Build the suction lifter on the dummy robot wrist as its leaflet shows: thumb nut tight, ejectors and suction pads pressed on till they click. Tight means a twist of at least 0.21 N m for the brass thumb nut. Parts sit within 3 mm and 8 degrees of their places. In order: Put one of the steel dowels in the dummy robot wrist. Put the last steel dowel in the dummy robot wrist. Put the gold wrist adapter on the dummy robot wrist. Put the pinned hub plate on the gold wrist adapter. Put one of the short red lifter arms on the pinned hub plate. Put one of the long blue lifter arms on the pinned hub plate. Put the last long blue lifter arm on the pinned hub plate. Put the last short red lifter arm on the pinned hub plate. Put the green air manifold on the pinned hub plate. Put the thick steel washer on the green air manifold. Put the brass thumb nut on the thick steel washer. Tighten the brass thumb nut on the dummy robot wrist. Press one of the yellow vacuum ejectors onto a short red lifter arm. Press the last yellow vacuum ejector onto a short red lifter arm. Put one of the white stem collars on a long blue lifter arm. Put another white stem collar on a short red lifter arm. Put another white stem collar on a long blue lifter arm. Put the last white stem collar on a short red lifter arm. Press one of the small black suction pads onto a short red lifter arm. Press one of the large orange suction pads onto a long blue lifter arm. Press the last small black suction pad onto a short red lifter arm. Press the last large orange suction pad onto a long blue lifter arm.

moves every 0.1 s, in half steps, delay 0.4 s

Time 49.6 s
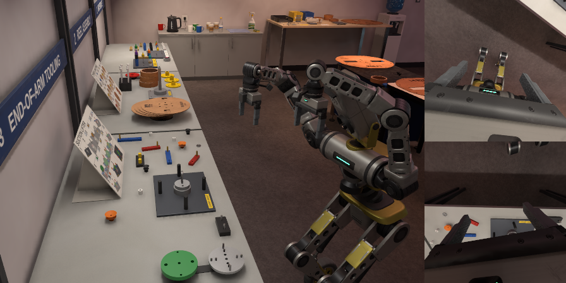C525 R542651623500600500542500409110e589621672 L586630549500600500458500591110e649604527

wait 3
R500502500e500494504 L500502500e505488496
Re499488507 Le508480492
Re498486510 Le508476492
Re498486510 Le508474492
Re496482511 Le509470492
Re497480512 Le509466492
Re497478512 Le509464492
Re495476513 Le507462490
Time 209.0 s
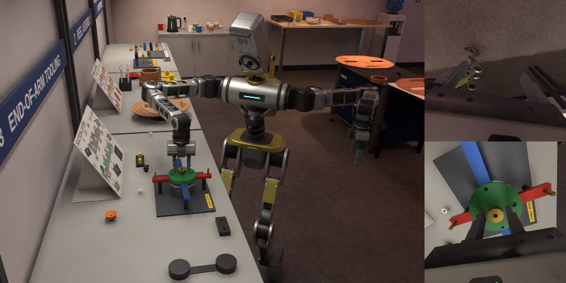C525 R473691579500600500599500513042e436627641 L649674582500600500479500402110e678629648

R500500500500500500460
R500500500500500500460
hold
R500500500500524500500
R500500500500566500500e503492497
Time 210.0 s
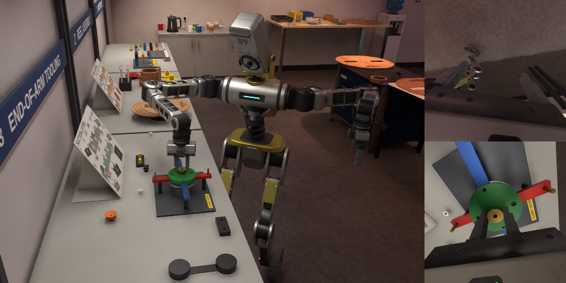C525 R473691579500600500598500480031e436627641 L649674582500600500479500402110e678629648

R500500500500606500500
R498500501500606500500
R498500501502604499500
R498500501502604499500
R498500501500604500500e503492497
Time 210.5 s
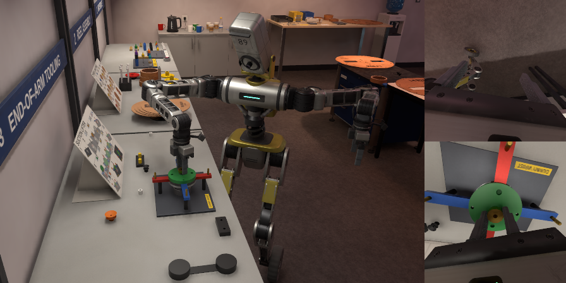C525 R473691579500600500547500412031e436626640 L649674582500600500479500402110e678629648

R498500501500604500500
R498500501500606500500
R498500501500606500500
R499500503500604500500
R499500503502604499500e502490499
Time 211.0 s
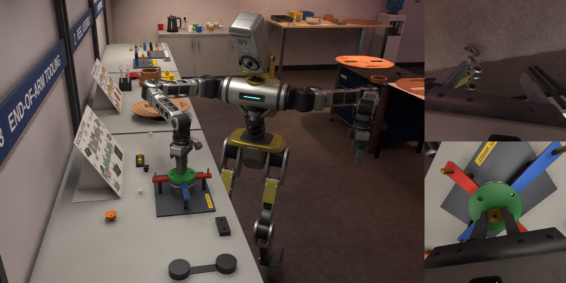C525 R473691579500600500453500412031e437626640 L649674582500600500479500402110e678629648

R499500503502604499500
R499500503502604499500
R499500503502604499500
R501500502502604499500
R501500502502606499500
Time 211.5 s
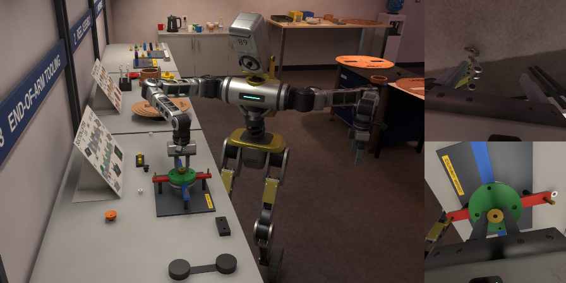C525 R473691579500600499400500491031e437624640 L649674582500600500479500402110e678629648

R501500502500606500500
R501500502500604500500e502490499
R501500502500604500500
R501500502500604500500
R501500502500604500500
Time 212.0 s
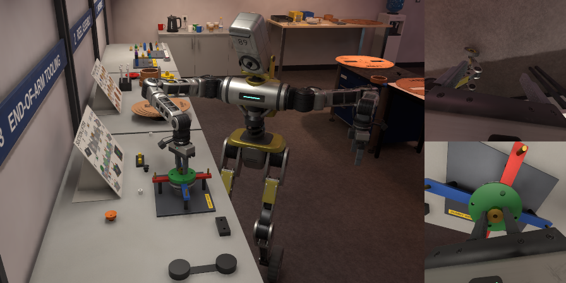C525 R473692579500600500438500579031e437624640 L649674582500600500479500402110e678629648

R501500502500604500500
R501500502500580500500e502492499
R500500500500538500500
R500500500500510500500
hold
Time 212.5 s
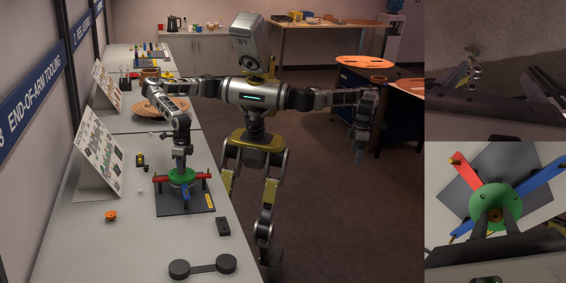C525 R473692579499600500540500592031e437622640 L649674582500600500479500402110e678629648

hold
R500500500500500500511
hold
hold
hold
R502500499500476500500
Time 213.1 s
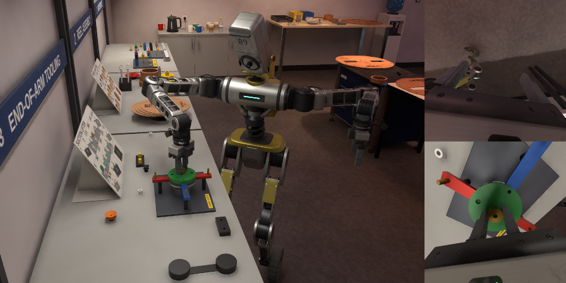C525 R473692579499600500555500583031e437621640 L649674582500600500479500402110e678629648

R502500499500434500500
R500500500500406500500
R498500501500398500500
R500500500500396500500
R500500500500396500500e500500500
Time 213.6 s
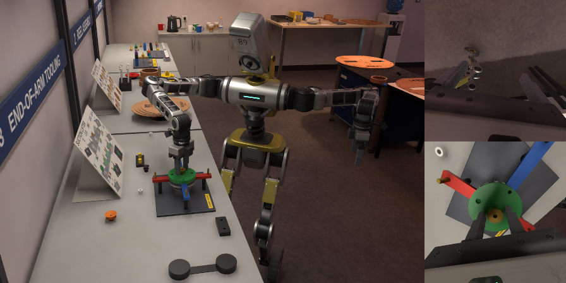C525 R473692579499600500549500587042e437622640 L649674582500600500479500402110e678629648

R500500500500396500500
R500500500500396500500
R500500500500396500500
R500500500500396500500
R500500500500396500500
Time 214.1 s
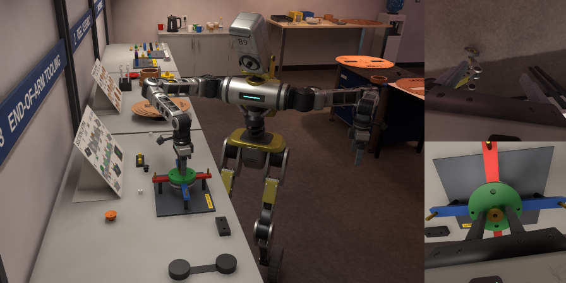C525 R473692579500600500459500591042e437623640 L649674582500600500479500402110e678629648

R500500500500396500500e500500500
R500500500500396500500
R500500500500396500500
R500502500500396500500
R500500500500396500500e500502500
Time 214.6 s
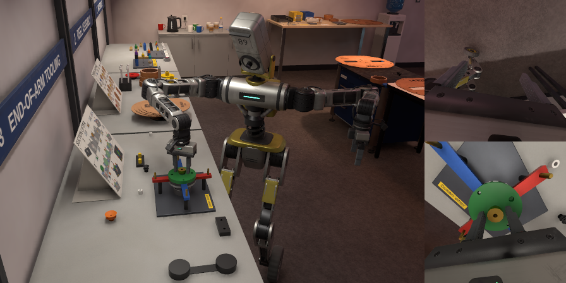C525 R473692579500600500401500516042e437625640 L649674582500600500479500402110e678629648

R500500500500396500500
R500500500500394500500
R498500501500396500500
R498500501500396500500e500498500
R500500500500396500500
